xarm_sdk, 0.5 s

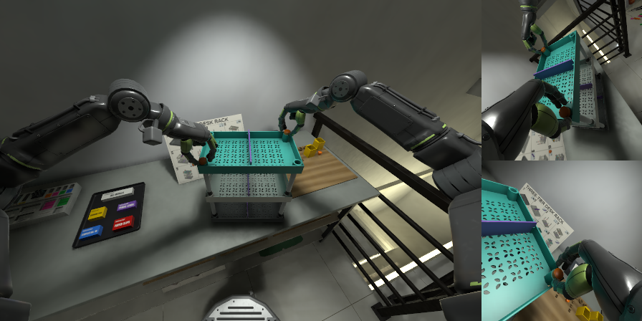R 612 -172 370, 7 10 -99, 79 60 12, 25, tips 15 27 124, 24 66 126, 6 67 125, -10 43 57, -22 42 52. L 456 115 368, 3 0 -100, -47 88 -2, 26, tips 16 -28 124, 23 -69 125, 6 -70 125, -10 -43 56, -22 -41 51. Base. Head 0 43. Camera 107 0 689, 73 0 -68, 0 -100 0
right.set_servo_cartesian([612.4, -171.9, 369.5, 173.3, -1.9, 127.6])
right.set_gripper_position(221)
right.move_thumb(15.1, 26.6, 123.6)
right.move_index(23.9, 66.5, 125.8)
right.move_middle(5.8, 66.7, 125.0)
right.move_ring(-10.0, 42.9, 56.7)
right.move_little(-22.1, 41.6, 51.7)
left.set_servo_cartesian([455.9, 115.1, 367.8, -179.0, 1.7, -151.6])
left.set_gripper_position(231)
left.move_thumb(16.0, -28.1, 123.6)
left.move_index(22.7, -68.6, 125.2)
left.move_middle(6.1, -69.8, 125.5)
left.move_ring(-10.0, -42.6, 56.3)
left.move_little(-21.8, -41.2, 51.1)
base.move(0.0, 0.0, 0.0)
head.move(0.0, 42.9)

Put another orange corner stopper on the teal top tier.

right.set_servo_cartesian([612.1, -173.4, 376.4, 176.4, -1.2, 127.6])
right.set_gripper_position(380)
right.move_thumb(15.1, 14.5, 124.6)
right.move_index(23.8, 73.3, 125.7)
right.move_middle(5.8, 72.0, 124.9)
right.move_ring(-9.9, 41.3, 65.2)
right.move_little(-21.0, 39.5, 59.5)
left.set_servo_cartesian([454.6, 114.1, 376.7, -179.4, 0.8, -151.7])
left.set_gripper_position(309)
left.move_thumb(15.0, -22.1, 124.6)
left.move_index(23.2, -72.3, 125.2)
left.move_middle(6.1, -71.9, 125.5)
left.move_ring(-9.9, -40.2, 65.4)
left.move_little(-21.0, -39.6, 57.1)
base.move(0.1, -0.1, 0.0)
head.move(0.1, 42.9)
